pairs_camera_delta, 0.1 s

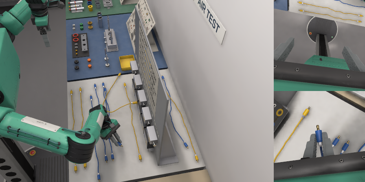R -101 277 1402, 46 80 39, -60 60 -53, 13. L -413 -255 1215, 0 65 76, 19 74 -64, 110. Base. Camera 1355, 0 -65 -76

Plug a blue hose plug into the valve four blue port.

R: position x=-1 y=-18 z=+14 rotation rx=+0.0 ry=-5.9 rz=-6.8 grip=-13 | L: position x=+0 y=+0 z=+0 | base forward=+0 left=+0 turn_left=+0.0
